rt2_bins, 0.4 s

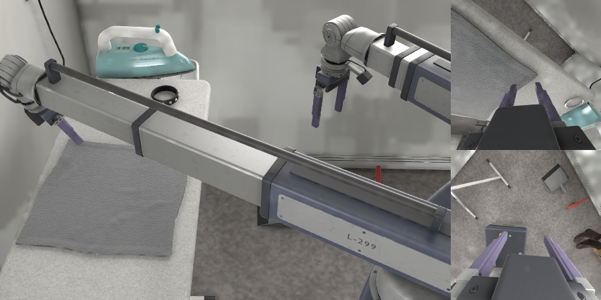R 518 -203 904, 0 0 -100, 0 -100 0, 80. L 877 317 922, 0 -38 -92, 100 -8 4, 40. Camera -88 698 1760, 54 -49 -68, -68 -73 -1

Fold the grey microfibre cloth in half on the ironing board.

0 128 128 128 128 128 128 0 134 130 118 171 128 128 128
